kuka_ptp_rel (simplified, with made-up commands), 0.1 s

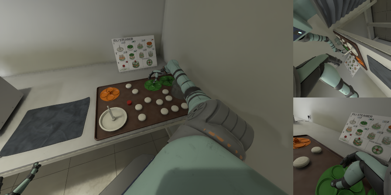R joints 23 53 12 54 105 -80 11, 497 -542 1055, 11 54 -83, 98 -19 0, 48, tips 12 10 105, 18 70 106, 3 70 105. L joints -8 75 -16 127 -37 26 0, 369 223 1141, 90 -38 -21, 39 92 0, 81, tips 13 10 103, 18 -89 104, 3 -90 105. Torso joints 417. Base. Head -44 47. Camera 53 -56 1549, 49 -47 -73, -69 -72 0

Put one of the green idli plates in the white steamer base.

R: PTP_REL {A1 0.35, A2 0.25, A3 0.17, A4 -0.97, A5 0.33, A6 -0.41, A7 -0.59}
R: GRIP(47.4)
